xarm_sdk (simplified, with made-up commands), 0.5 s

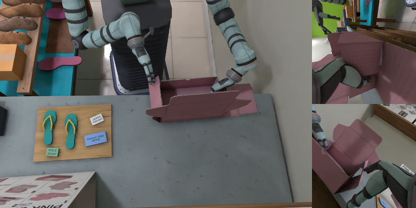R 427 -8 112, 47 15 -87, 87 8 48, 81, tips 13 -11 103, 17 87 105, 3 90 105. L 568 256 33, 71 -6 -71, 9 100 0, 0, tips 14 -33 104, 17 -43 105, 4 -43 105. Base. Camera 857 -96 981, -33 10 -94, 18 98 4
right.set_servo_cartesian([427.3, -8.5, 111.7, 151.1, -5.4, 97.9])
right.set_gripper_position(850)
right.move_thumb(12.8, -10.8, 103.2)
right.move_index(17.3, 86.5, 105.0)
right.move_middle(3.5, 89.9, 104.9)
left.set_servo_cartesian([567.9, 256.4, 33.4, -179.9, 45.1, 175.0])
left.set_gripper_position(0)
left.move_thumb(13.8, -33.4, 103.9)
left.move_index(17.3, -42.8, 105.2)
left.move_middle(3.8, -43.2, 104.6)
base.move(0.0, 0.0, 0.0)

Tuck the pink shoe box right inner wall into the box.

right.set_servo_cartesian([436.0, 34.9, 96.4, 139.7, -7.2, 95.5])
right.move_thumb(12.9, -11.0, 103.1)
right.move_index(18.6, 92.5, 102.7)
right.move_middle(3.5, 90.0, 104.8)
left.set_servo_cartesian([568.4, 257.0, 31.1, -179.8, 45.7, 175.1])
left.move_thumb(18.3, -59.5, 90.7)
left.move_index(16.1, -23.3, 94.3)
left.move_middle(4.2, -35.8, 100.5)
